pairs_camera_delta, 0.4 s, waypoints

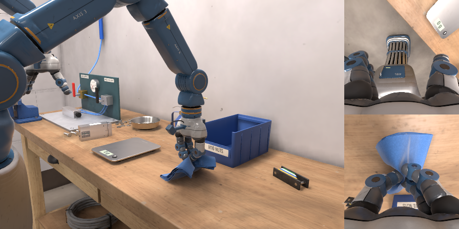R 57 118 843, 1 98 21, -59 -16 79, 0, tips 0 -10 113, 16 9 116, -16 9 115. L -422 -85 944, 0 97 23, 100 1 -4, 115, tips 0 72 116, 15 -71 117, -15 -71 117. Camera 385, 0 -97 -23

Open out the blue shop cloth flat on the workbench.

R: position x=-17 y=-49 z=-8 thumb thumb_x=+0 thumb_y=+1 thumb_z=+0 index index_x=-1 index_y=-1 index_z=+0 middle middle_x=+1 middle_y=+0 middle_z=+0 | L: position x=+0 y=+0 z=+0
